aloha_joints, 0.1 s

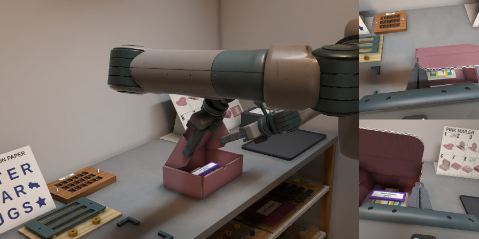R joints 56 43 -92 126 -10 -79 93, 640 -165 121, 90 6 -44, 5 -100 -4, 2. L joints 91 20 -109 115 51 -82 111, 620 44 146, 52 5 -85, 12 -99 2, 2. Torso joints 820. Base. Camera -241 964 646, 66 -69 -30, -73 -69 -4
[1.585, 0.343, -1.898, 2.008, 0.892, -1.424, 1.934, 0.01, 0.982, 0.758, -1.610, 2.194, -0.166, -1.378, 1.630, 0.02, 0.820, 0.000, 0.000, 0.000]

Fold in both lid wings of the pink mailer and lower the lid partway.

[1.536, 0.317, -1.973, 2.096, 0.659, -1.519, 2.095, 0.00, 0.850, 0.745, -1.615, 2.132, -0.466, -1.370, 1.703, 0.00, 0.820, 0.000, 0.000, 0.000]
